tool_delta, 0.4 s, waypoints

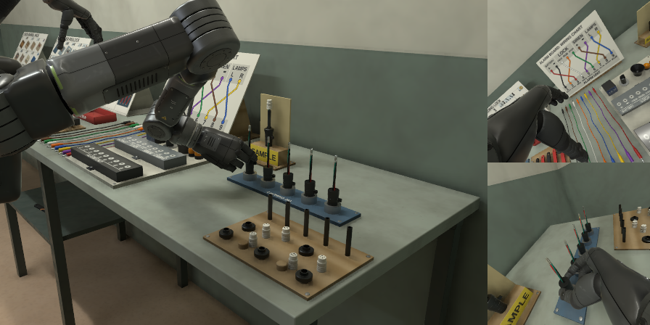R 11 331 1013, 58 56 59, 70 4 -71, 9, tips 15 29 124, 16 61 125, 6 45 62, -10 43 56, -22 42 51. L -467 93 1321, 0 100 0, -74 0 -68, 96, tips 15 12 123, 21 -106 124, 4 -106 125, -13 -107 122, -28 -104 102. Base. Camera 1197, 0 32 95, 100 0 0

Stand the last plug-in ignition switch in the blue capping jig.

R490500507500499500491t502512497i501490498m500500500r500500500l500500500 L500500500 B500500500
